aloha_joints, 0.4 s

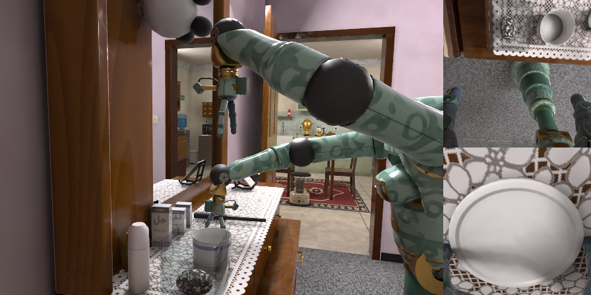R joints 81 12 -101 43 -86 68 76, 525 -79 8, 7 8 -99, -71 71 0, 83, tips 0 -56 93, 0 55 93. L joints 113 40 -81 78 -77 115 -48, 420 191 324, 0 0 -100, 0 -100 0, 83, tips 0 50 96, 0 -49 97. Torso joints 531. Camera 267 764 352, 27 -96 -10, -96 -28 1
[1.971, 0.696, -1.418, 1.359, -1.350, 2.008, -0.834, 1.00, 0.000, 0.050, 0.096, 0.000, -0.049, 0.097, 1.420, 0.205, -1.757, 0.751, -1.499, 1.191, 1.333, 1.00, 0.000, -0.056, 0.093, 0.000, 0.055, 0.093, 0.531]

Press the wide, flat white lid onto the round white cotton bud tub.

[1.970, 0.695, -1.419, 1.358, -1.350, 2.008, -0.835, 1.00, 0.000, 0.050, 0.096, 0.000, -0.049, 0.097, 1.420, 0.204, -1.757, 0.749, -1.498, 1.191, 1.332, 1.00, 0.000, -0.043, 0.098, 0.000, 0.036, 0.100, 0.531]
